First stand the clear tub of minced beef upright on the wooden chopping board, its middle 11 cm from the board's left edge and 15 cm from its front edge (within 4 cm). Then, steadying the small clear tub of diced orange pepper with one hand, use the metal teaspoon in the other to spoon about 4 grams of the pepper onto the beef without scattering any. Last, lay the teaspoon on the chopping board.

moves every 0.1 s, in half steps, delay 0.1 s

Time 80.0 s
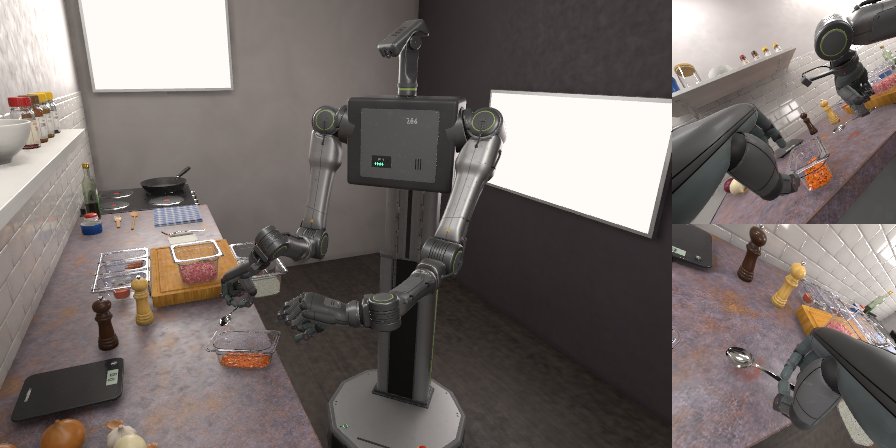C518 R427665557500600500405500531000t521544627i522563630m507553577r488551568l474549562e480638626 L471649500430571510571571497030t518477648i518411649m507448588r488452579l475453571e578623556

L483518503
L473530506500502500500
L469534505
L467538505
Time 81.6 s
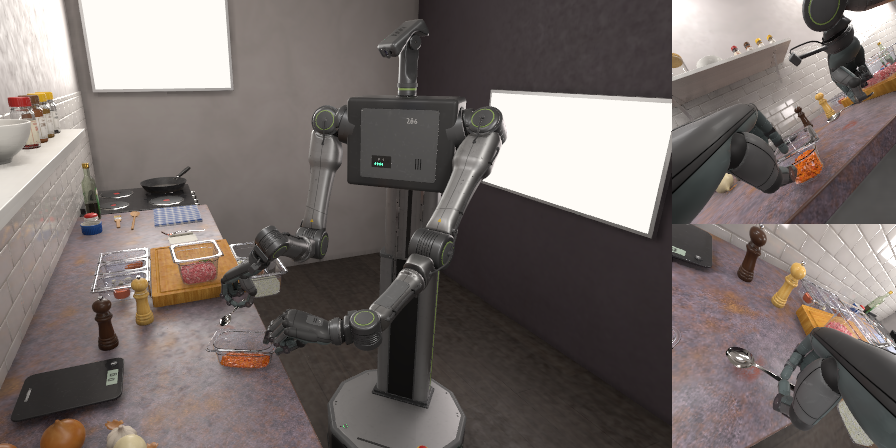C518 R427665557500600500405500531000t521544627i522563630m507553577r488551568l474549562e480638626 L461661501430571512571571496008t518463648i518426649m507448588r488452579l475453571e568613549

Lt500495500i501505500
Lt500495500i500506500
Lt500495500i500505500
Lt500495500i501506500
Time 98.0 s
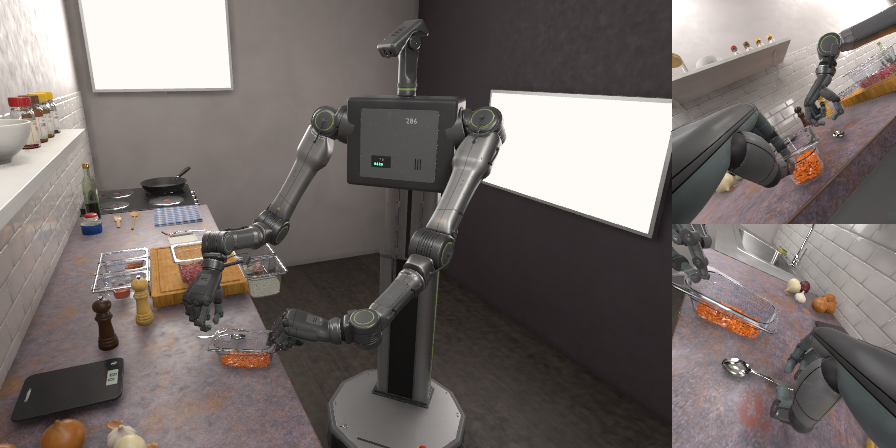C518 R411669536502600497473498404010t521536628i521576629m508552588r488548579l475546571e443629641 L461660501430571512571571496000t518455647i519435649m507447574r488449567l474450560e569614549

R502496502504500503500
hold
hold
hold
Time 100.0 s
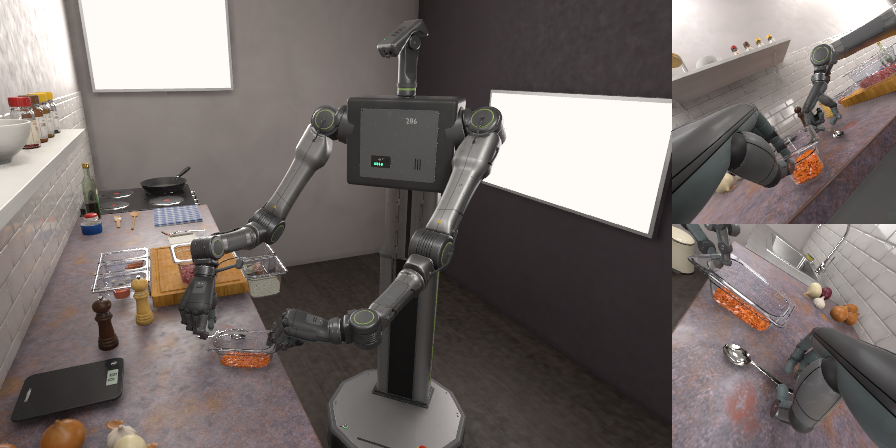C518 R409673534500600500494500400010t521536628i521576629m508552588r488548579l475546571e440626638 L461660501430571512571571496000t518455647i519435649m507447574r488449567l474450560e569614549

hold
R502500502
R502504502
R502508502
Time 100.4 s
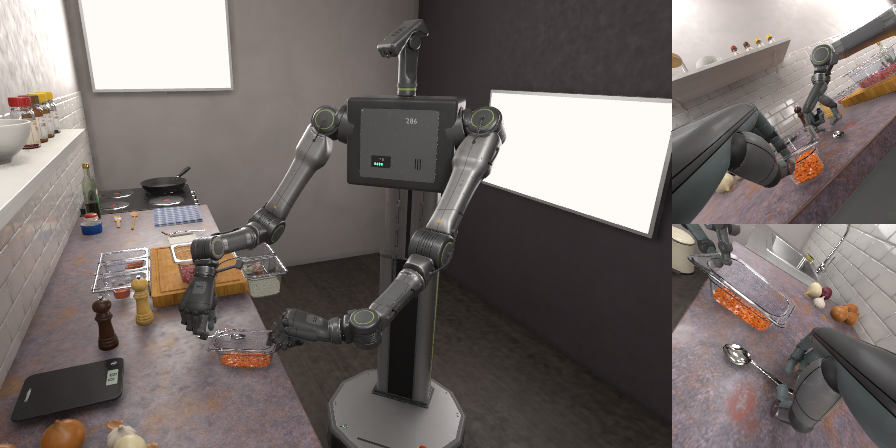C518 R409674534500600500494500400010t521536628i521576629m508552588r488548579l475546571e440626638 L461660501430571512571571496000t518455647i519435649m507447574r488449567l474450560e569614549

R502510500500500502500
R502510500
R504508501
R504506503
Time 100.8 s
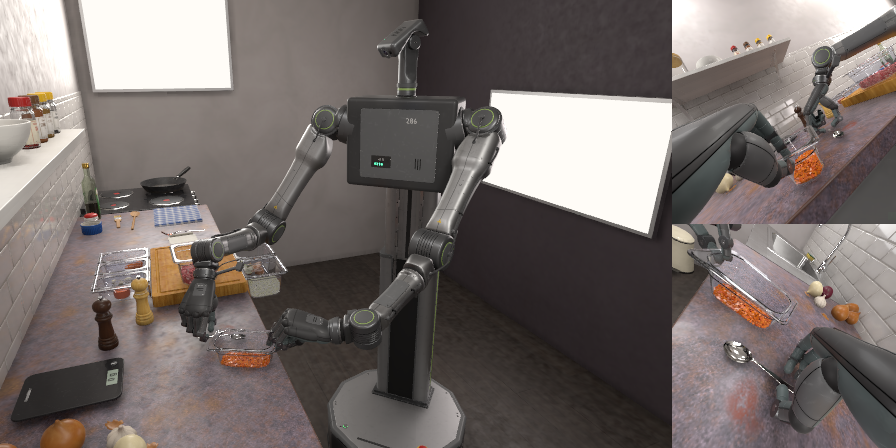C518 R409676534500600500494500400010t521536628i521576629m508552588r488548579l475546571e441627637 L461660501430571512571571496000t518455647i519435649m507447574r488449567l474450560e569614549

R504506503
R502506502
R502506500
R502504500
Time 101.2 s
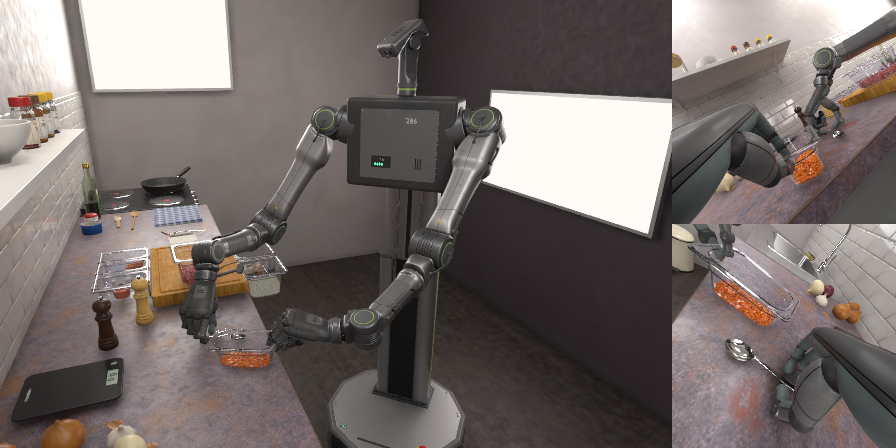C518 R409677534500600500494500400010t521536628i521576629m508552588r488548579l475546571e441627637 L461660501430571512571571496000t518455647i519435649m507447574r488449567l474450560e569614549

R502506500i500500501
R502496502
hold
hold
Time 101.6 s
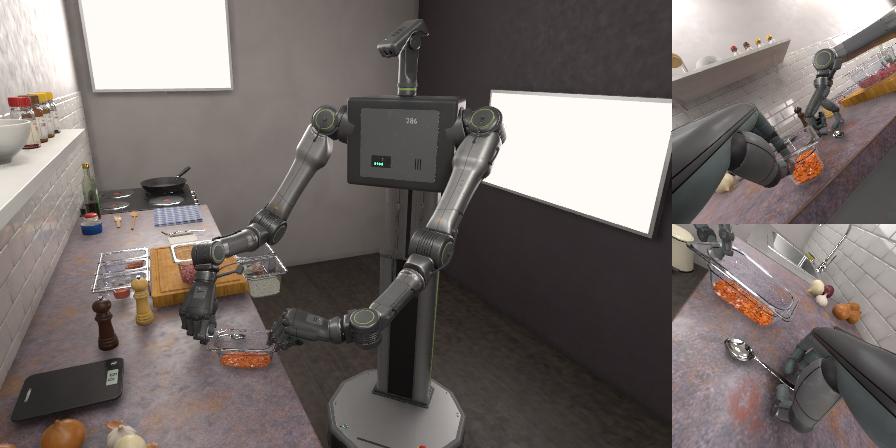C518 R409677534500600500494500400010t521536628i521575629m508552588r488548579l475546571e441627637 L461660501430571512571571496000t518455647i519435649m507447574r488449567l474450560e569614549

hold
hold
R504498501
hold
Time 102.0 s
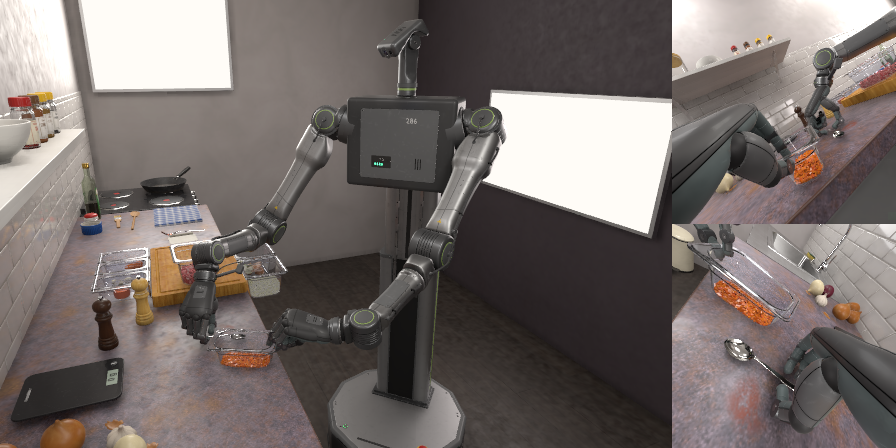C518 R409677534500600500494500400010t521536628i521576630m508552589r488548579l475546571e441627637 L461660501430571512571571496000t518455647i519435649m507447574r488449567l474450560e569614549

Rt500503500i500496500
R504500501t500504500i501495500
hold
Rt500502500i501495500
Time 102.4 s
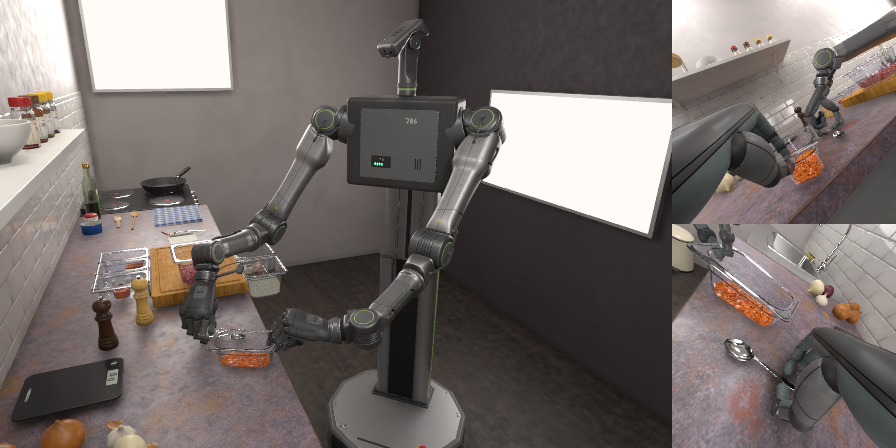C518 R409677534500600500494500400005t521539628i522572629m508552589r488548579l475546571e441627637 L461660501430571512571571496000t518455647i519435649m507447574r488449567l474450560e569614549

Rt500502500i500496501
Ri500496501
Rt500503500i500496501
R502500502t499504500i500495500
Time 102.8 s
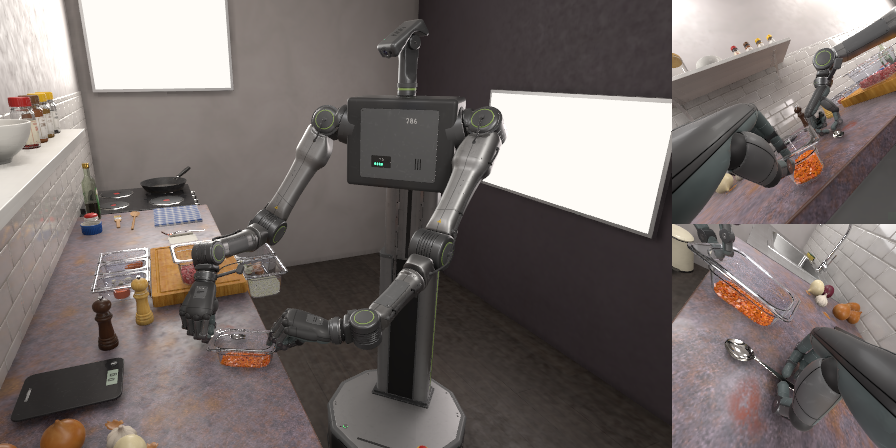C518 R409677534500600500494500400000t521541628i522567630m508552589r488548579l475546571e441627637 L461660501430571512571571496000t518455647i519435649m507447574r488449567l474450560e569614549

Rt499504500i500495500 L504496503
Rt500500499i500499500
Rt501502498i501498498m500500498r500500498l500501499
Rt501503498i501497498m500500496r500500496l501500497
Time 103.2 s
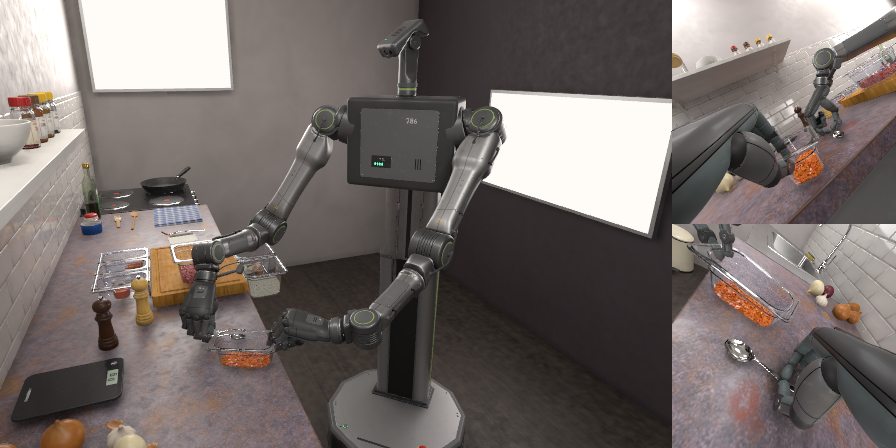C518 R409677534500600500494500400000t520543628i522564630m508552588r488548579l475546571e441627637 L461660501430571512571571496000t518455647i519435649m507447574r488449567l474450560e569614549

Rt500504499l501501497
Rt500504499m500500496r500500496l501501497
Rm500500496r500500497l500501497
Rm500500496r500500497l500500497
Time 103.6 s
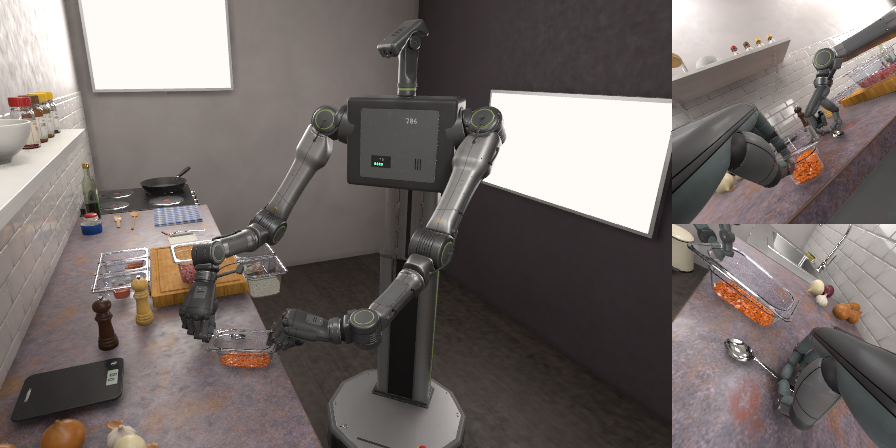C518 R409677534500600500494500400000t521544628i523564629m508552583r489548574l475547567e441627637 L461660501430571512571571496000t518455647i519435649m507447574r488449567l474450560e569614549

Rm500500496r500500497l500500497
R502496502
R502488502m500501497r499501498l500501498
R502480502
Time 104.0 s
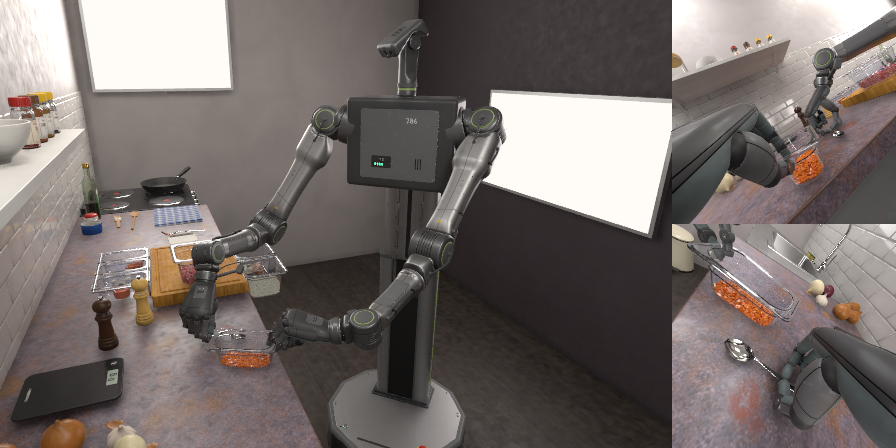C518 R409677534500600500494500400000t521544628i523564629m508552579r489548571l475548563e441627637 L461660501430571512571571496000t518455647i519435649m507447574r488449567l474450560e569614549

R502474500
R504472501i500496499m500500499r500502499l500501499
R504472501
R504470501
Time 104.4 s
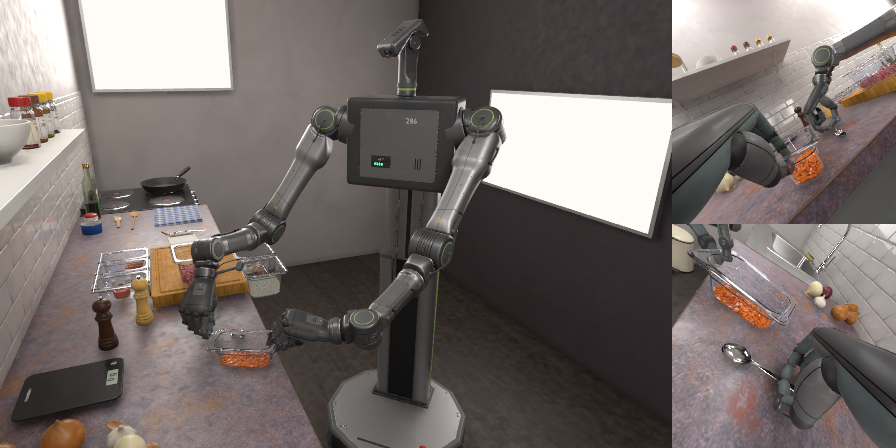C518 R409674534500600500494500400000t520544628i523563629m508553577r488550569l474549562e440627638 L461660501430571512571571496000t518455647i519435649m507447574r488449567l474450560e569614549

R502464500t501505498r500501499
R502460500
R502458500 Lt502491497i502511496
R504464503
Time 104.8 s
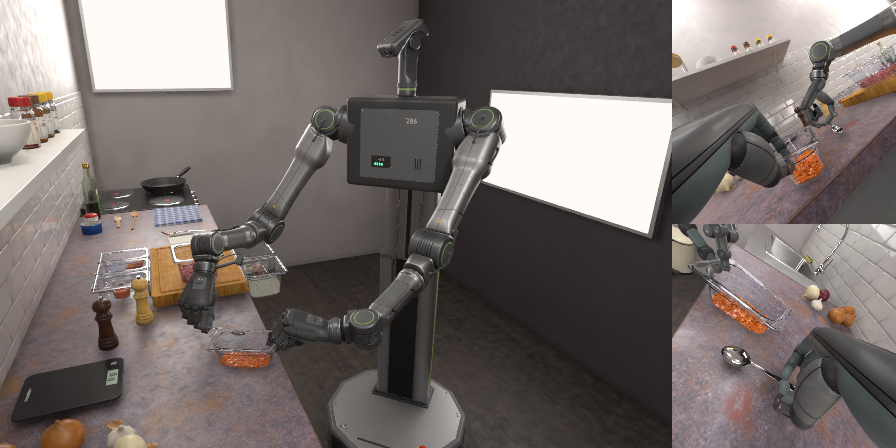C518 R409668534499600500494500400000t520544628i522563630m508553576r488551568l474549562e438625638 L461660501430571512571571496000t518455647i519435649m507447574r488449567l474450560e569614549

R504476503
hold
hold
hold
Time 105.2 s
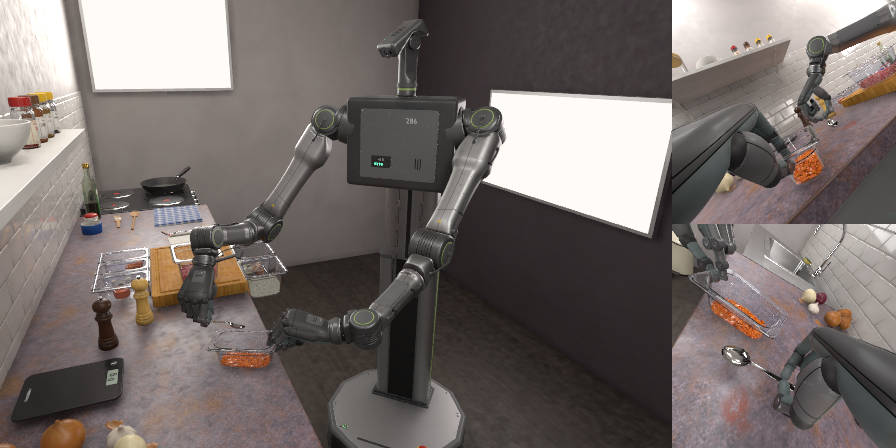C518 R409665534499600500494500400000t520544628i522563630m508553576r488551568l474549562e437625638 L461660501430571512571571496000t519455647i520435649m507447574r488449567l474450560e569614549

hold
hold
hold
hold
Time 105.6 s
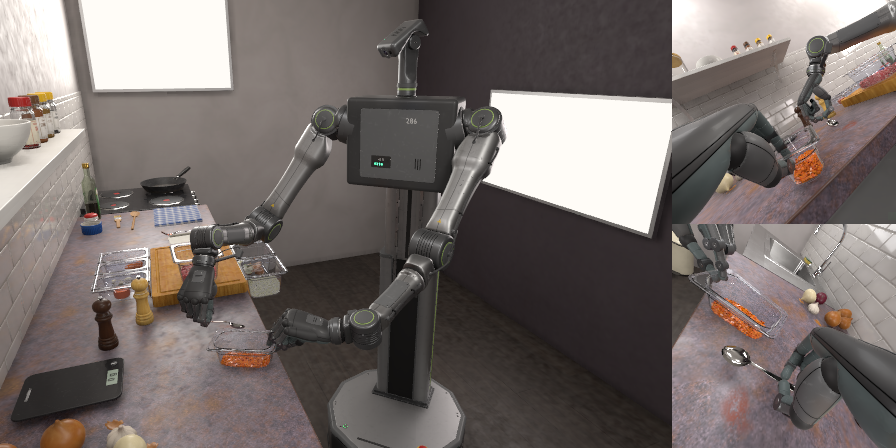C518 R409665534500600500494500400000t520544628i522563630m508553576r488551568l474549562e437625638 L461660501430571512571571496000t519455647i520435649m507447574r488449567l474450560e569614549

R504480499501500504500
R507462497504500511500
R509434491507500517500
R512416488510502524500
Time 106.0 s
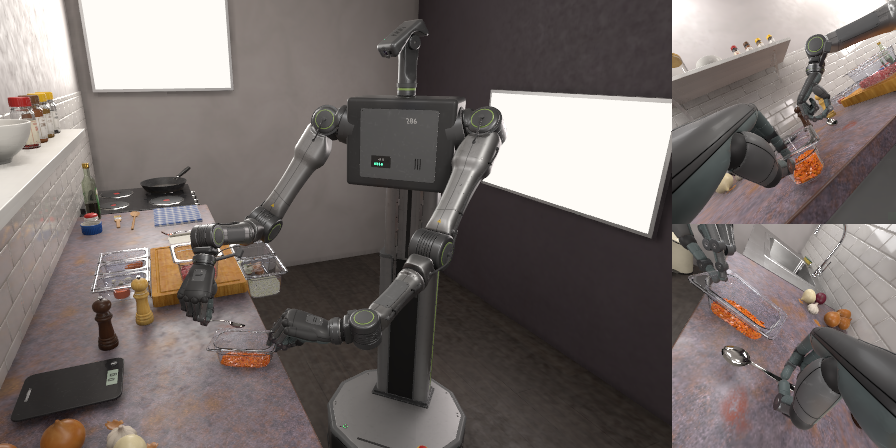C518 R409661533495600502494502400000t520544628i522563630m508553576r488551568l474549562e438625636 L461660501430571512571571496000t519455647i520435649m507447574r488449567l474450560e569614549

R515406480514502530500
R516406474515504535500
R522418463517506537500
R523430455517506537500
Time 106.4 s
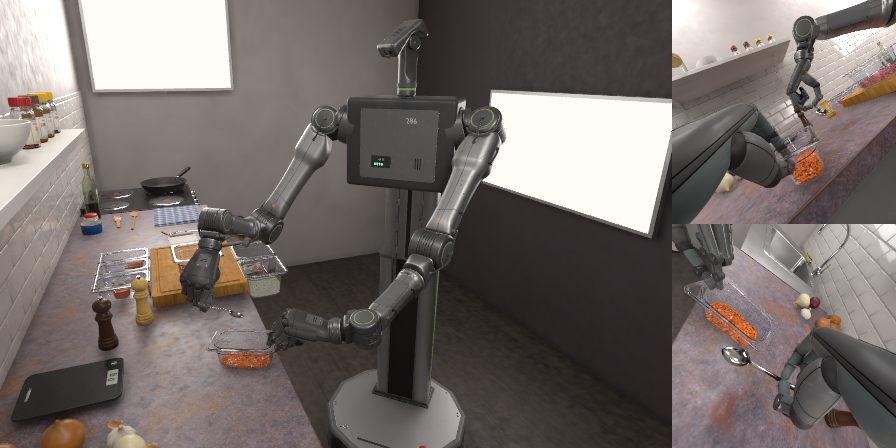C518 R410648531480598508492506401000t520544628i522563630m508553576r488551568l474549562e441624626 L461660501430571512571571496000t519455647i520435649m507447574r488449567l474450560e569614549

R526442447517508537500
R527452443516508539500
R527460441514508539500
R530468440512506540500
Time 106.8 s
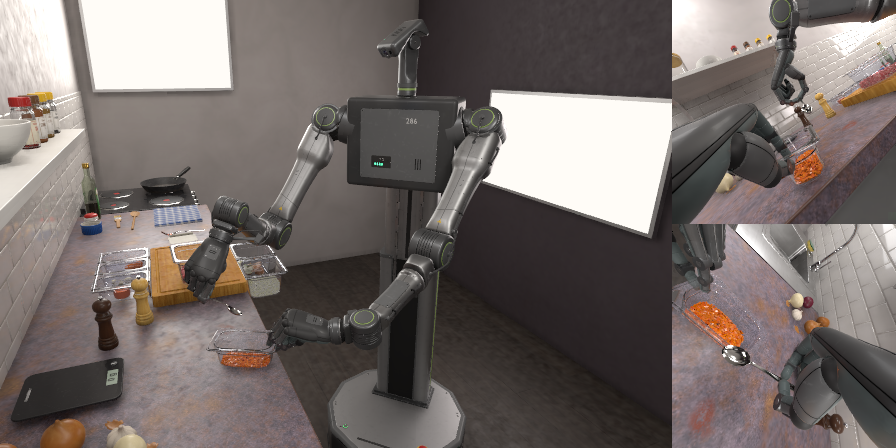C518 R413639523462591517486513402000t521544628i522563630m508553576r488551568l474549562e453623610 L461660501430571512571571496000t519455647i520435649m507447574r488449567l474450560e569614549

R532478438510504538500
R532488438508502538500
R529496444507502533500
R525498453504500529500
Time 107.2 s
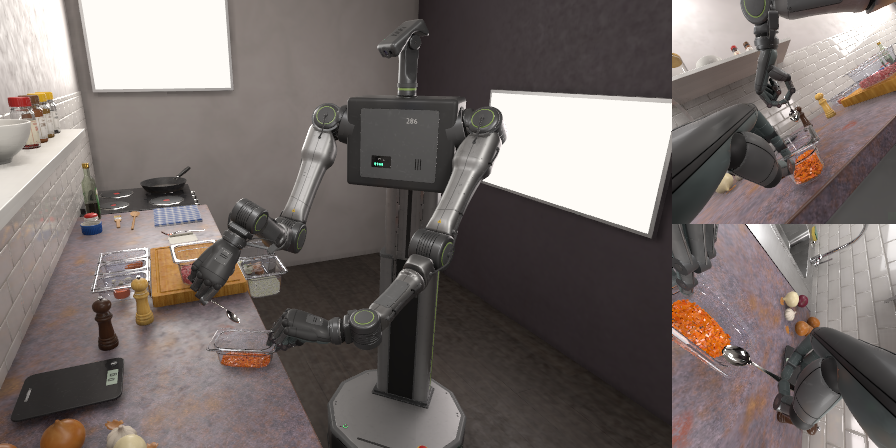C518 R416636513445580523480514403000t521544628i522563630m508553576r488551568l474549562e467622599 L461660501430571512571571496000t519455647i520435649m507447574r488449567l474450560e569614549

R519500471
hold
hold
hold
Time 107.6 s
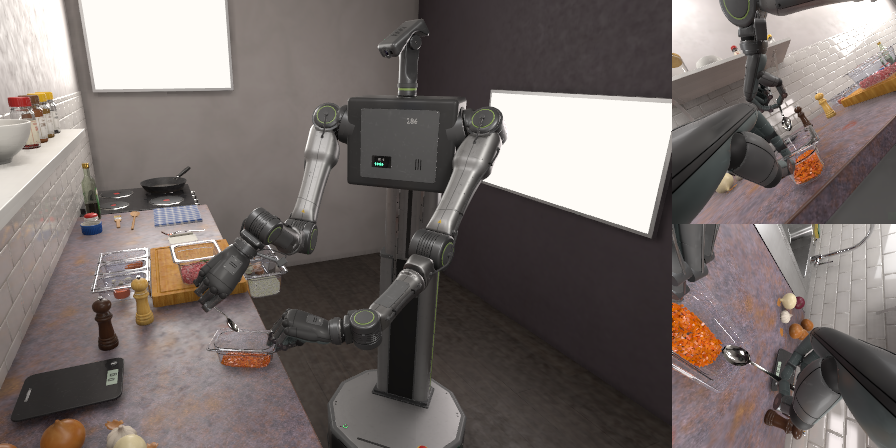C518 R418635508437574524479514403000t521544628i522563630m508553576r488551568l474549562e472621597 L461660501430571512571571496000t519455647i520435649m507447574r488449567l474450560e569614549

hold
hold
Lt500491498
hold
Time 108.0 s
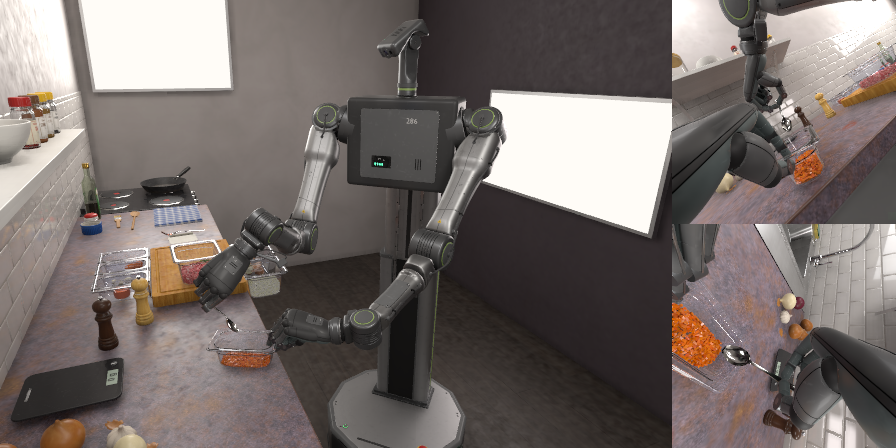C518 R418636508437574524479513403000t521544628i522563630m508553576r488551568l474549562e472621597 L461660501430571512571571496000t519455647i520435649m507447574r488449567l474450560e569614549

hold
hold
hold
hold
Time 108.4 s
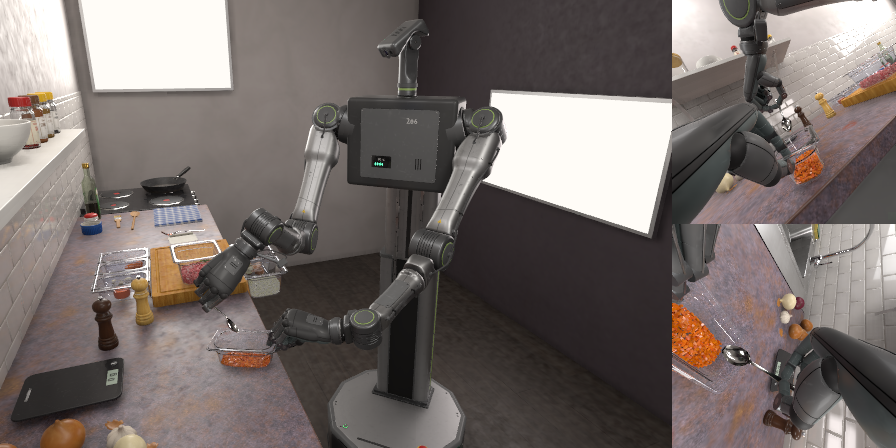C518 R418636508437574524479513403000t521544628i522563630m508553576r488551568l474549562e472621597 L461660501430571512571571496000t519455648i520435649m507447574r488449567l474450560e569614549

hold
hold
hold
hold
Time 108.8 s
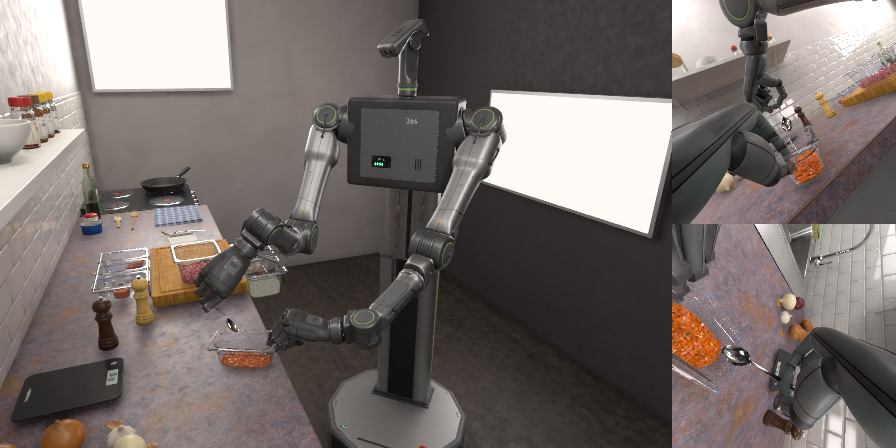C518 R418636508437574524479513403000t521544628i522563630m508553576r488551568l474549562e472621597 L461660501430571512571571496000t519455648i520435649m507447574r488449567l474450560e569614549

hold
hold
hold
hold
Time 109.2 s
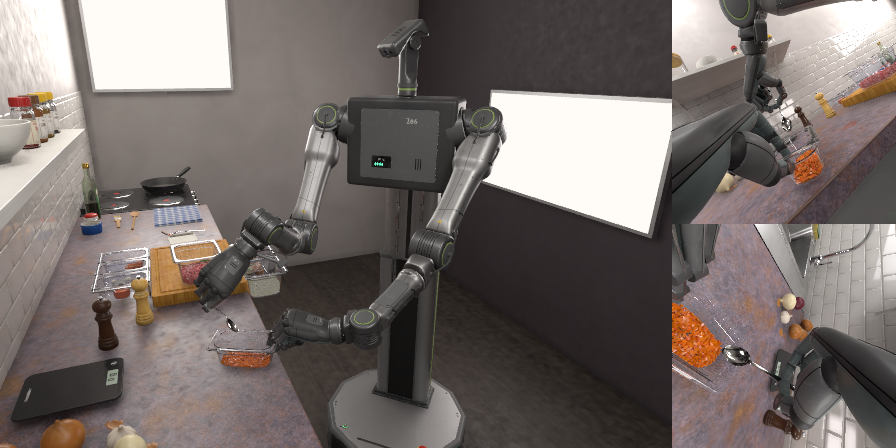C518 R418636508437574524479513403000t521544628i522563630m508553576r488551568l474549562e472621597 L461660501430571512571571496000t519455648i520435649m507447574r488449567l474450560e569614549

Rt502505497
hold
hold
hold
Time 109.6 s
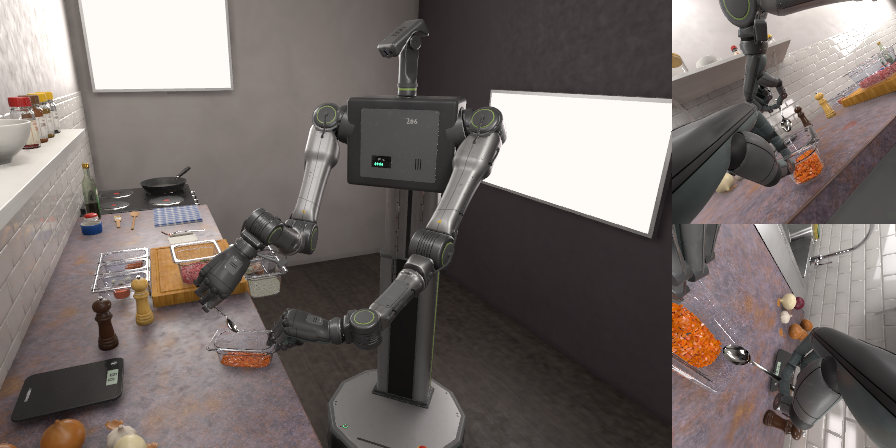C518 R418636508437574524479513403000t521544628i522563630m508553576r488551568l474549562e472621597 L461660501430571512571571496000t519455648i520435649m507447574r488449567l474450560e569614549

hold
hold
hold
hold
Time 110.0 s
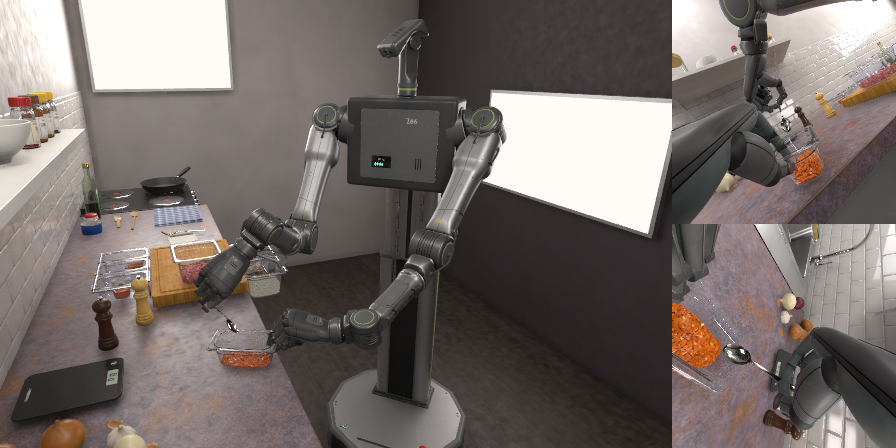C518 R418636508437574524479513403000t521544628i522563630m508553576r488551568l474549562e472621597 L461660501430571512571571496000t519455648i520435649m507447574r488449567l474450560e569614549

hold
hold
hold
hold
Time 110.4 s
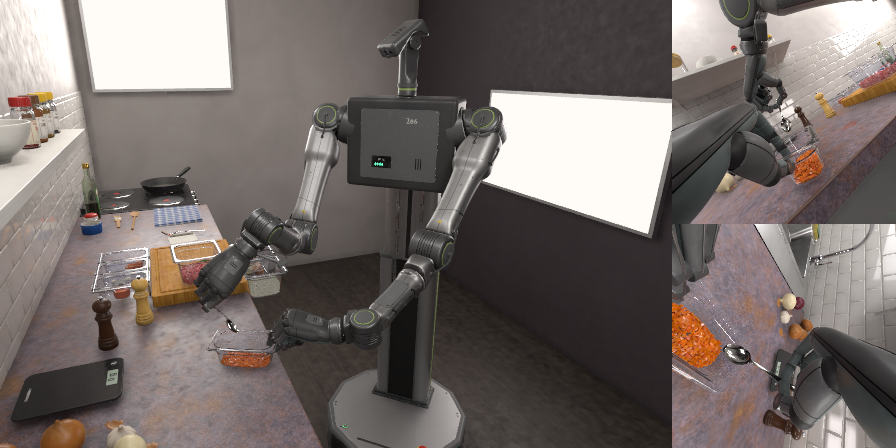C518 R418636508437574524479513403000t521544628i522563630m508553576r488551568l474549562e472621597 L461660501430571512571571496000t519455648i520435649m507447574r488449567l474450560e569614549

hold
hold
hold
hold
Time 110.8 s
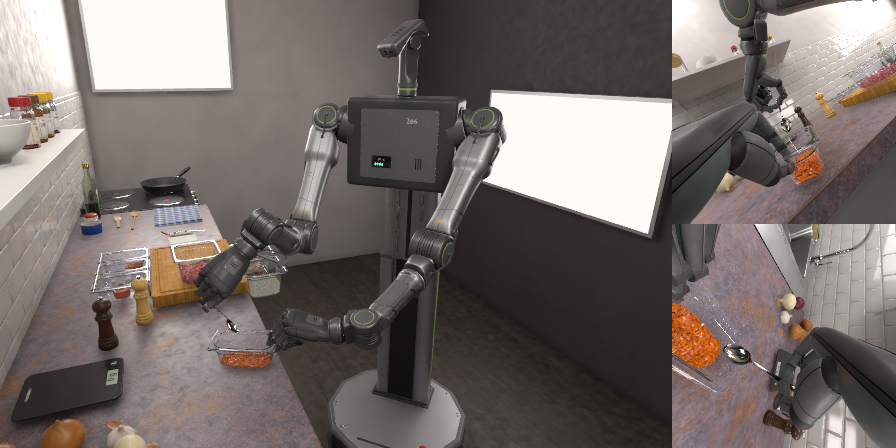C518 R418636508437574524479513403000t521544628i522563630m508553576r488551568l474549562e472621597 L461660501430571512571571496000t519455648i520435649m507447574r488449567l474450560e569614549

hold
R502512502502500502500
R502528502501502504500
R502546502503502505500
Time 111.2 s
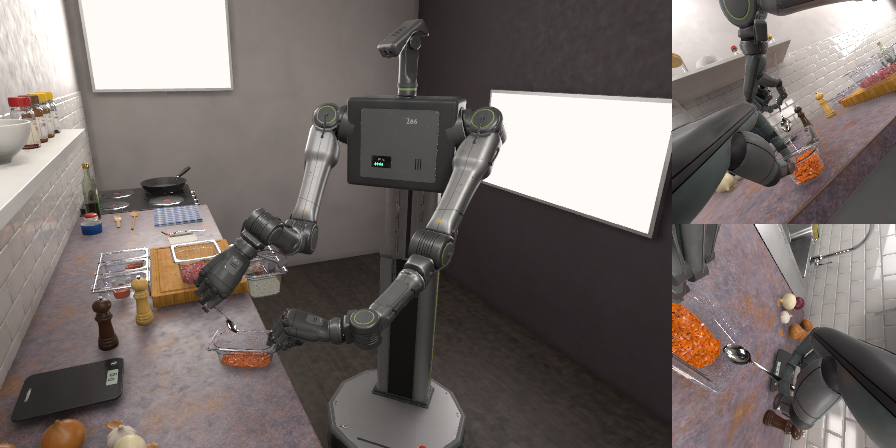C518 R418636508437574524479514403000t521544628i522563630m508553576r488551568l474549562e473622597 L461660501430571512571571496000t519455648i520435649m507447574r488449567l474450560e569614549

R502554500503502507500
R504558501
R504560503503502505500
R508550503
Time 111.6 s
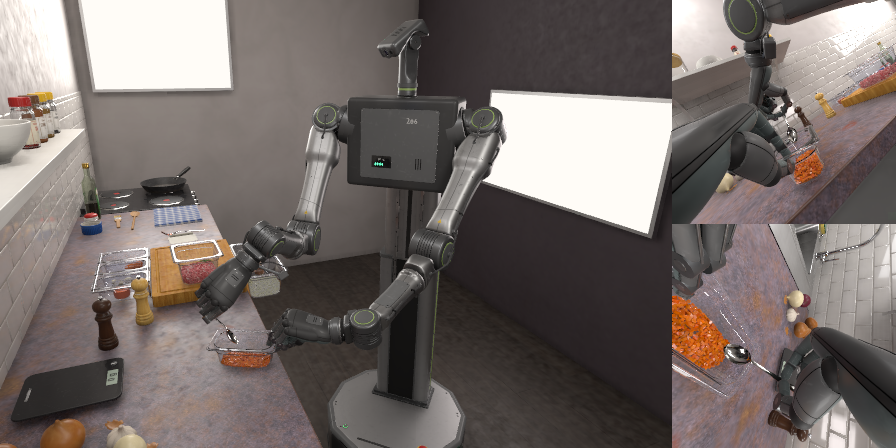C518 R418645508435571526477515404000t521544628i522563630m508553576r488551568l474549562e475623598 L461660501430571512571571496000t519455648i520435649m507447574r488449567l474450560e569614549

R512540502500500498500
R516530500499500494500
R520526499497500491500
R522524499498500488500
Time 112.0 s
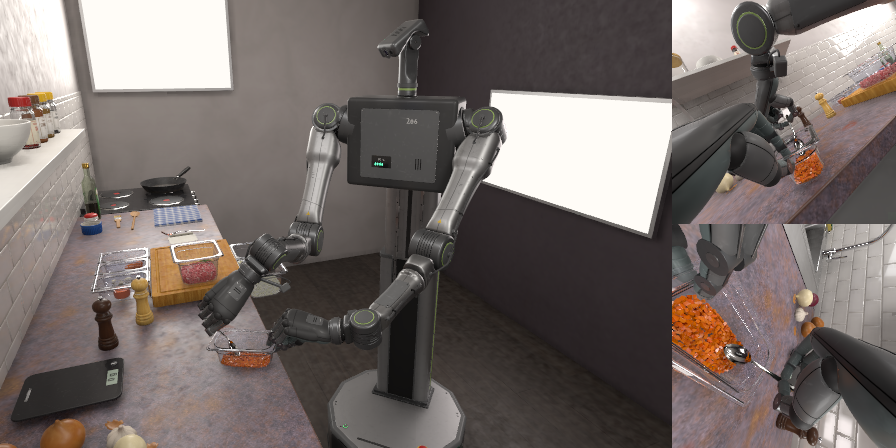C518 R420653508437572527477516404000t521544628i522563630m508553576r488551568l474549562e477624599 L461660501430571512571571496000t519455648i520435649m507447574r488449567l474450560e569614549

R524522500498500486500
R524520500499500482500 Lt502491497
R526516500497500477500
R529512498497500479500
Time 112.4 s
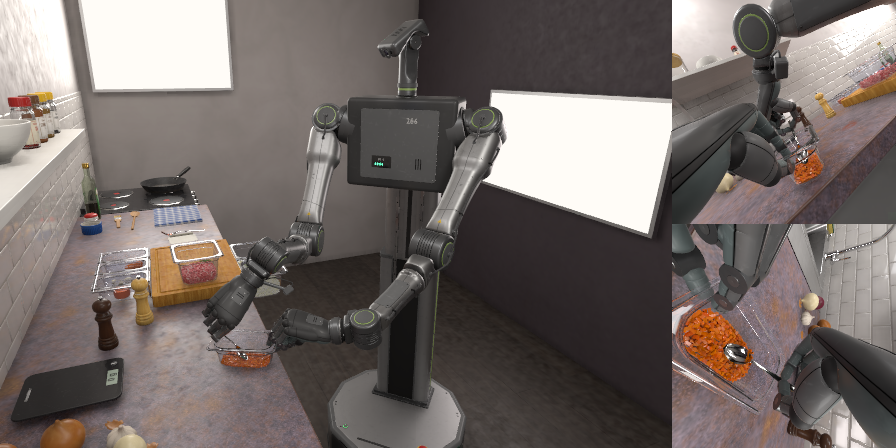C518 R423657507442577527478517404000t521544628i522563630m508553576r488551568l474549562e477624599 L461660501430571512571571496000t519455648i520435649m507447574r488449567l474450560e569614549

R531508499498500484500
R528504500498500486500
R524500500498500484500
R514498500497500479500
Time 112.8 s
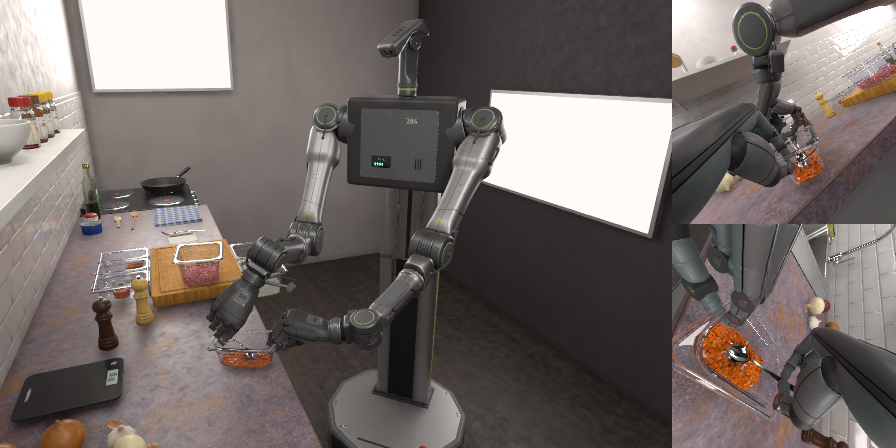C518 R428659507450583526480518404000t521544628i522563630m508553576r488551568l474549562e476624599 L461660501430571512571571496000t519455648i520435649m507447574r488449567l474450560e569614549

R504498501498500473500
R495496503496500471500
R490496502497500469500
R489496504497500467500
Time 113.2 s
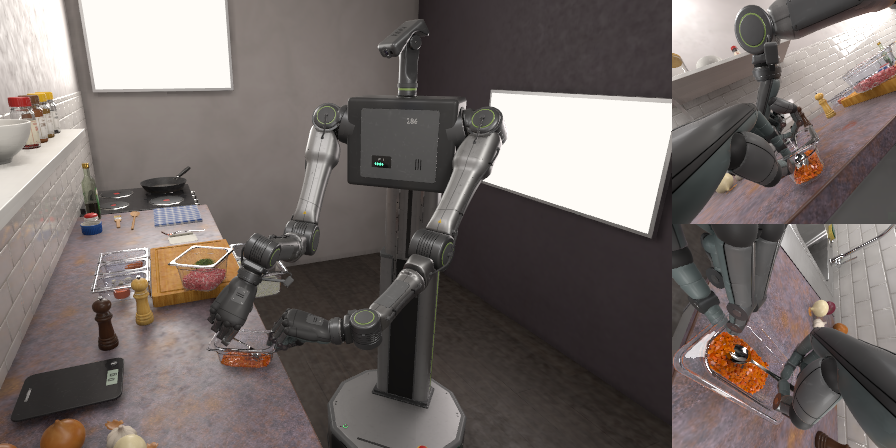C518 R429659507462589525483519403000t521544628i522563630m508553576r488551568l474549562e470623599 L461660501430571512571571496000t519455648i520435649m507447574r488449567l474450560e569614549

R487496504497500467500
R487498504495500465500
R487498504496500463500
R488498502496500463500
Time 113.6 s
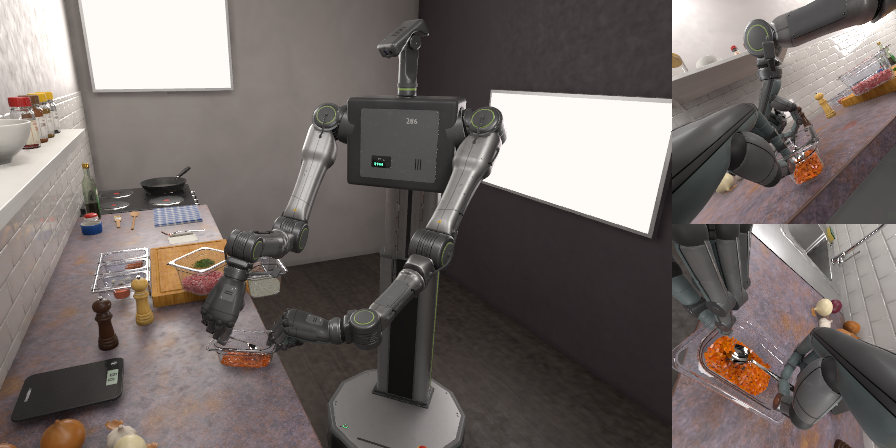C518 R428660507479595523487521403000t521544628i522563630m508553576r488551568l474549562e460619600 L461660501430571512571571496000t519455648i520435649m507447574r488449567l474450560e569614549

R488496502496500461500
R487496504496500461500
R485492504496500459500
R481486505495502457500
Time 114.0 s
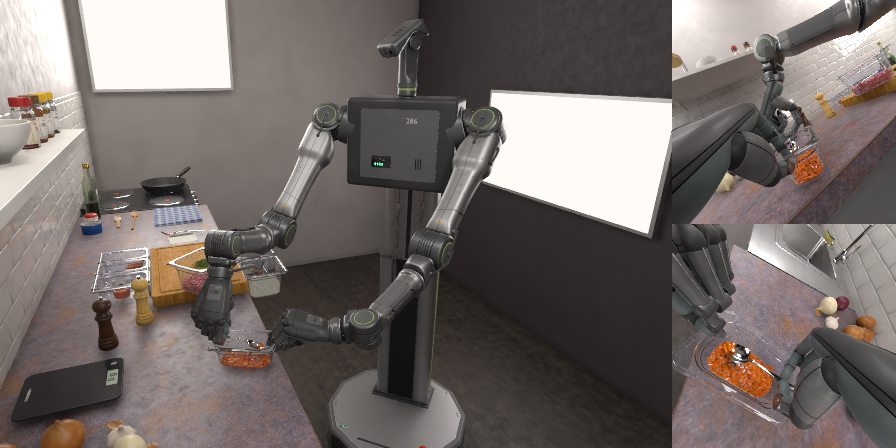C518 R427660507500598522491522403000t521544628i522563630m508553576r488551568l474549562e450615601 L461660501430571512571571496000t519455648i520435649m507447574r488449567l474450560e569614549

R475480504495502457500
R475480504496502461500
R479480503497500469500
R490486502497500481500
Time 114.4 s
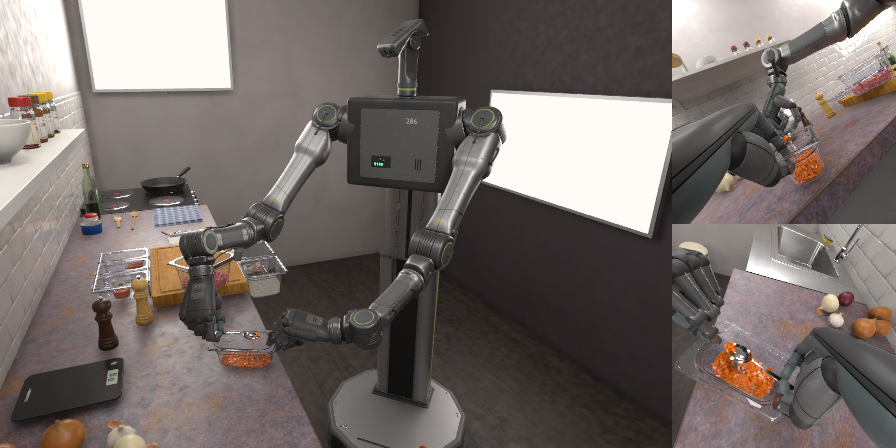C518 R424658507522595520496521402000t521544628i522563630m508553576r488551568l474549562e440608600 L461660501430571512571571496000t519455648i520435649m507447574r488449567l474450560e569614550

R497490504
hold
hold
hold
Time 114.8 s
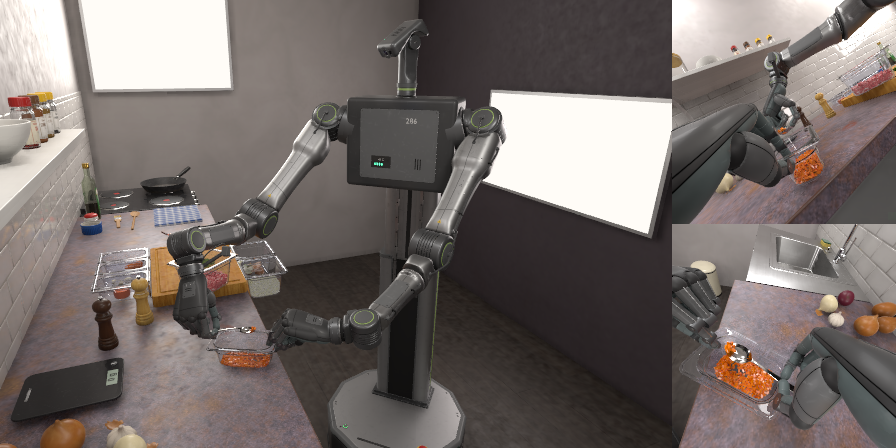C518 R423656508528594519497521402000t521544628i522563630m508553576r488551568l474549562e439607601 L461660501430571512571571496000t519455648i520435649m507447574r488449567l474450560e569614550

hold
hold
hold
R502494502497498508500
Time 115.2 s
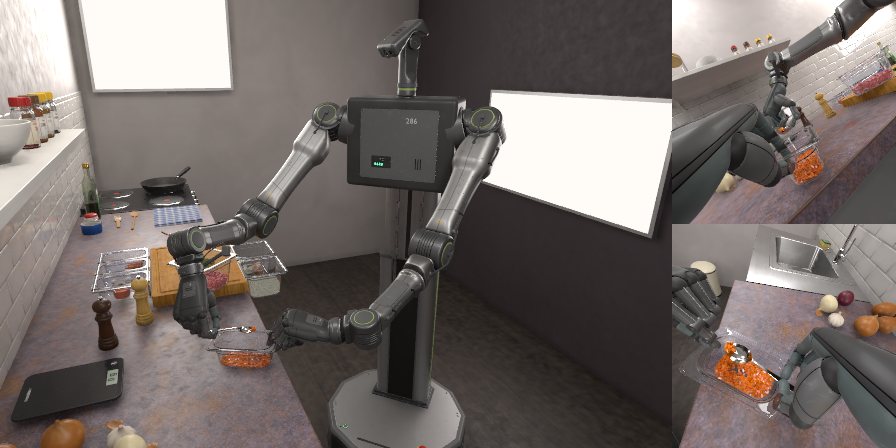C518 R423656508528594519497521402000t521544628i522563630m508553576r488551568l474549562e439607601 L461660501430571512571571496000t519455648i520435649m507447574r488449567l474450560e569614550

R500490502495498517500
R497486504491496531500
R495484505490494539500
R495482505487492545500
